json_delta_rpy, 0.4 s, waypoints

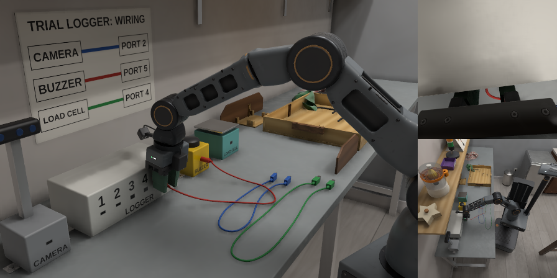R 339 -499 52, 5 -14 -99, -95 -32 0, 28. Base. Camera 753 266 481, -54 -77 -34, -81 58 0

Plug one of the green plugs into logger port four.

{"arm": {"position": {"x": -18.6, "y": 25.6, "z": 40.0}, "rotation": {"roll": 0.3, "pitch": 0.0, "yaw": 0.2}}, "base": {"forward": 0.1, "left": 0.0, "turn_left": 0.0}}
